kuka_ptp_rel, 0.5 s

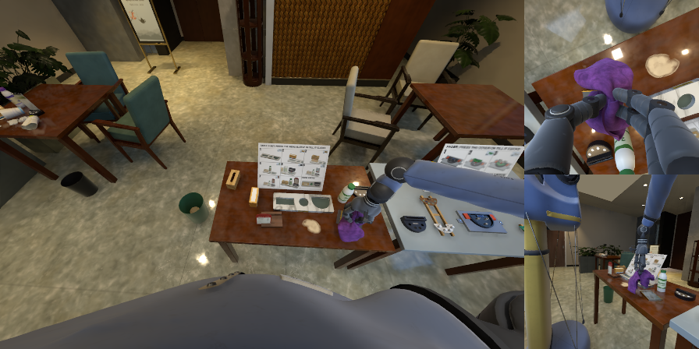R joints 62 69 -92 121 -70 -23 73, 501 -422 921, -1 -1 -100, 43 91 -1, 8, tips 0 -19 178, 15 10 175, -15 14 175. Torso joints 935. Base. Camera 128 -4 1742, 60 5 -80, 8 -100 -1

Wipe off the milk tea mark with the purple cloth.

PTP_REL {A1 -3.60, A2 -10.17, A3 -1.03, A4 -0.67, A5 -0.95, A6 -6.07, A7 9.81}
GRIP(0.0)
